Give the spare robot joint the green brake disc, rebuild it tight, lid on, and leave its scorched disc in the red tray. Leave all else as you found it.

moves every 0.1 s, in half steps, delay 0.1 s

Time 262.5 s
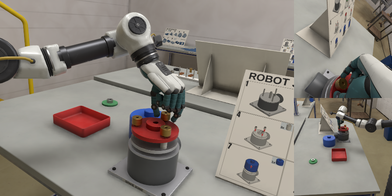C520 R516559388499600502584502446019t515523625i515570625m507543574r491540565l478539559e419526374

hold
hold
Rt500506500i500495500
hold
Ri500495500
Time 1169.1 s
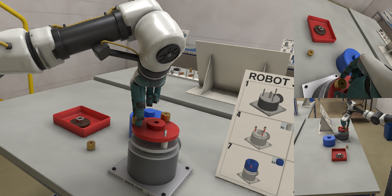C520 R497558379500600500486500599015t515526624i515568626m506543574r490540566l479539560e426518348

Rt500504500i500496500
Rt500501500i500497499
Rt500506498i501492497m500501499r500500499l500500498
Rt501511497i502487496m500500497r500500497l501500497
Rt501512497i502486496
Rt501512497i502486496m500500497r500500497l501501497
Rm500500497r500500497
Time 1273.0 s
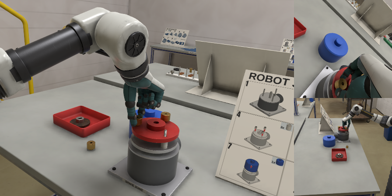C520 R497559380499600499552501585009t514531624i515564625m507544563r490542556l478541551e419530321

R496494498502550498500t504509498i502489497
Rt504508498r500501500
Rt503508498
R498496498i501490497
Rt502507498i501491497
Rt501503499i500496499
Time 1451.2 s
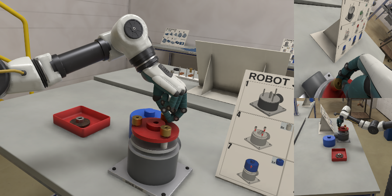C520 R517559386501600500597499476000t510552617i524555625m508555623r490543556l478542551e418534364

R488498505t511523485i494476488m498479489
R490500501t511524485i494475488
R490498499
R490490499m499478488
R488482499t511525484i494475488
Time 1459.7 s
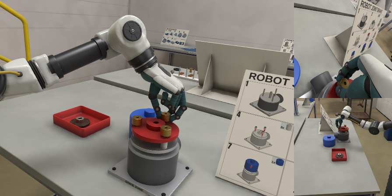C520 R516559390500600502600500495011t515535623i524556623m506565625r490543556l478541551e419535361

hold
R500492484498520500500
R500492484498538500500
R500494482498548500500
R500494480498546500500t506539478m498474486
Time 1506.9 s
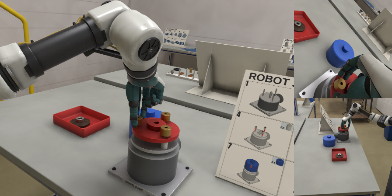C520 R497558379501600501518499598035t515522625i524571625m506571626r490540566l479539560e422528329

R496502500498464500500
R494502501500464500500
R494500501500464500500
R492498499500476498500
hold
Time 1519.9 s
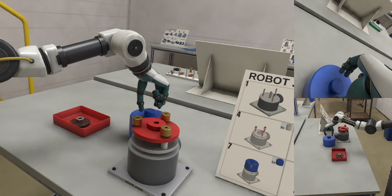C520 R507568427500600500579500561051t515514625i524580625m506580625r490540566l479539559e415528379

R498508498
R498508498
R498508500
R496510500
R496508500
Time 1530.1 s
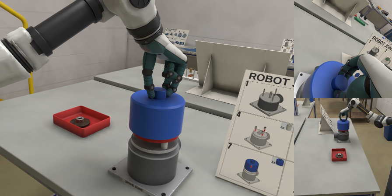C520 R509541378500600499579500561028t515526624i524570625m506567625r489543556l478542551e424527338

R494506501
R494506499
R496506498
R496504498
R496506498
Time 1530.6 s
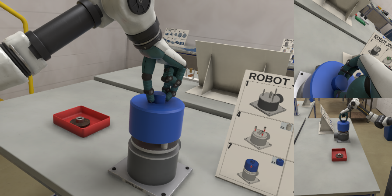C520 R509543378500600499579500561028t515526624i524570625m506567625r489543556l478542551e423528337

R496504498
R496502498
R496502498
R498504498
R498504498
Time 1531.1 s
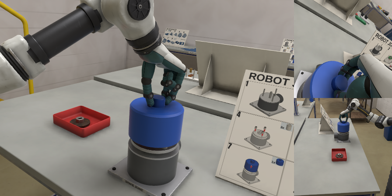C520 R509545378500600500579500561028t515526624i524570625m506567625r489543556l478542551e423529336

R496504498
R496504498
R496504498
R496504500
R496504500
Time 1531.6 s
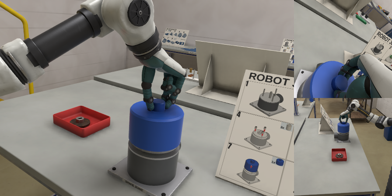C520 R509548378500600499579500561028t515526624i524570625m506567625r489543556l478542551e422530335

R496502502
R496502500
R496504500
R496504498
R496506500
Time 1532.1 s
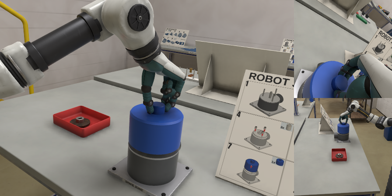C520 R509550378500600499579500561028t515526624i524570625m506567625r489543556l478542551e422530335

R496504500
R496504500
R496504498
R496502498
hold
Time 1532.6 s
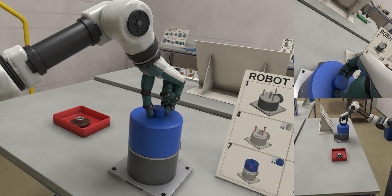C520 R509552378500600500579500561028t515526624i524570625m506567625r489543556l478542551e421531334

R496502498
hold
R496496500500500500500
hold
R496496498
R496496498
hold
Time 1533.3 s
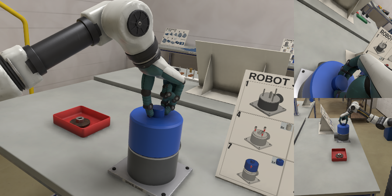C520 R509552378500600500579500561028t515526624i524570625m506567625r489543556l478542551e421531334

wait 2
R496502498
R496508498
R496510498
R496514500
R496516500
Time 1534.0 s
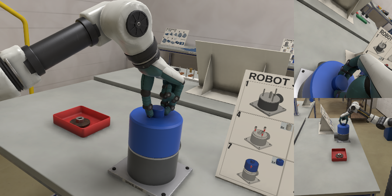C520 R509552378501600500580500561027t515526624i524570625m506567625r489543556l478542551e421531334

hold
R498518500
hold
hold
R496518500
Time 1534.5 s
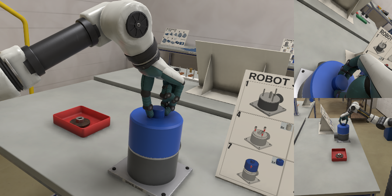C520 R509552378501600500580499561027t515526624i524570625m506568625r489543556l478542551e421531334

hold
hold
R496520500
hold
Rt503527490i498485496
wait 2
R498506500
R498512500
R496512500
R496510500
R496510500
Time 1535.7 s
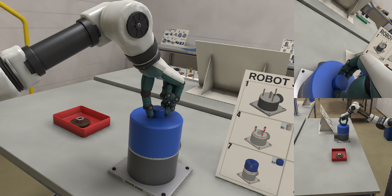C520 R509552378501600500579499561027t515527624i524570625m506568625r489543556l478542551e421531334

hold
hold
R496506500
hold
hold
R496504498
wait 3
R496502500
R494500501
hold
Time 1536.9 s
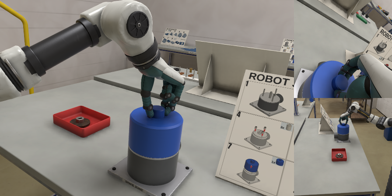C520 R509552378500600500579500561027t515527624i524570625m506567625r489543556l478542551e421531334

hold
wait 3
R496498500
R496496500
hold
hold
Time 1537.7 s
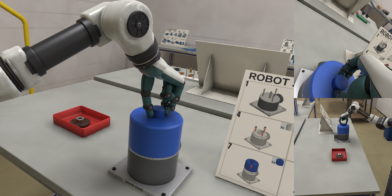C520 R509552378500600500580500561027t515526624i523570625m506567625r489543556l478542551e421531334

hold
hold
hold
R496494498
R494492499
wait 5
R496492500
R496490500
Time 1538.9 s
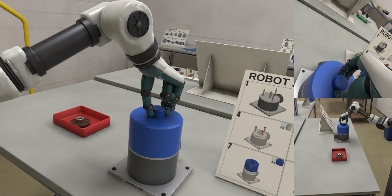C520 R509552378500600500579500561027t515527624i523570625m506568625r489543556l478542551e421531333

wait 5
R496494500
hold
hold
hold
Rt502517495i499491498m500493497
Rt500503500i500499500m500499500
Rt500498500i500502500m500502500
R494496499t500497500i500504500m500504500
Rt500492500i500508500m500508500r500499501l500499501
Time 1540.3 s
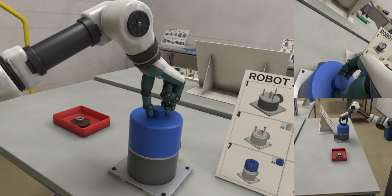C520 R510552378500600500580500561031t515524624i524571626m505568625r489543556l478542551e421531334

Rt501483500i500514500m500517500r500499502l500500503
Rt500487500i500510500m501514500r500498506l500499504
Rt500493500i500505500m501507500r500499504l501497504
Rr501498504l501498505
Rr501498503
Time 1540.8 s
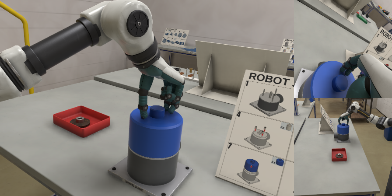C520 R509552378500600500579500561060t515509624i524584626m506585625r490541561l478540555e421531334

Rr500499503
Rr500500502l500500502
hold
Rr500501501
Rr500501501
Rr500501501
Rr500500501
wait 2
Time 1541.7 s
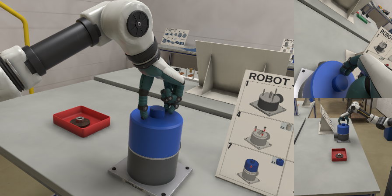C520 R509552378500600500579500561060t515510624i524584626m506584625r490540566l479539560e421531334

hold
R496496502
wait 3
R496472498t500490500i500510500m500510500
R496448498t500486500i500514500m500514500
R494428501
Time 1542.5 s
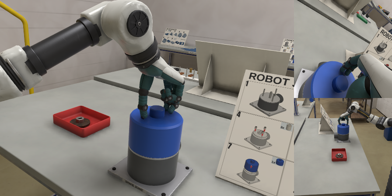C520 R509551378500600500579500561063t515508625i524586626m506586625r490540566l479539560e421531334

R489428507
R474438519
R457454533
R444470544
R439482549500502502500
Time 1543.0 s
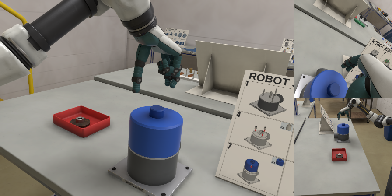C520 R505536382500600500579500561088t515495624i524598626m506598625r490540566l479539560e423528338

R439488549
R437490549
R439486549
R439484551
R444486546
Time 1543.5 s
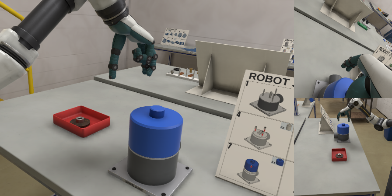C520 R490533394500600500580500560088t515495624i524598626m506598625r490540566l479539560e421533341

R452490543
R459494536
R467494530
R480494518
hold
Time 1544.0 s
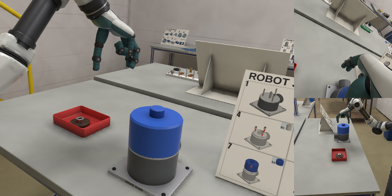C520 R480532404500600500580500560088t515495624i524598626m506598625r490540566l479539560e418538350

hold
hold
hold
R496496500
hold
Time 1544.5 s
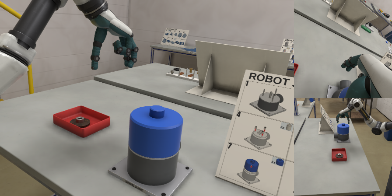C520 R479532405499600500580501560088t515495624i524598626m506598625r490540566l479539560e418539352

hold
hold
hold
hold
hold
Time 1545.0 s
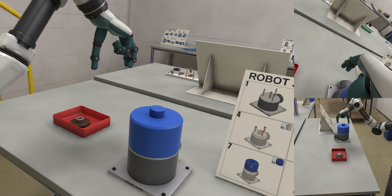C520 R479532405499600500580501560088t515495624i524598626m506598625r490540566l479539560e418539352

done
